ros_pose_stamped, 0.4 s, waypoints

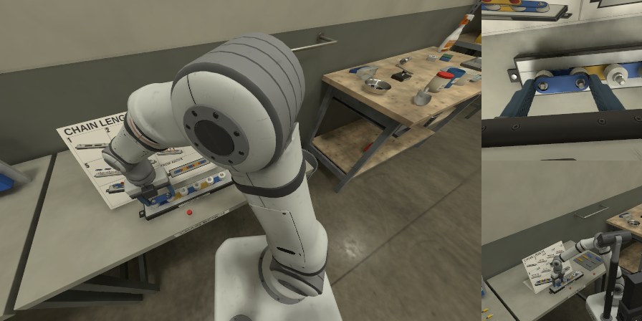R 291 398 917, 0 0 -100, 37 -93 0, 74. Base. Camera 0 144 1434, 64 -5 -77, -8 -100 0
pose: {position: {x: 0.2914, y: 0.3976, z: 0.9166}, orientation: {x: 0.982, y: 0.187, z: 0.002, w: 0.001}}
gripper: {position: 0.0738}
base: {forward: 0.0000, left: 0.0000, turn_left: 0.000}

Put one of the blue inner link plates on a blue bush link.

pose: {position: {x: 0.2913, y: 0.3975, z: 0.9144}, orientation: {x: 0.982, y: 0.187, z: 0.002, w: 0.002}}
gripper: {position: 0.0838}
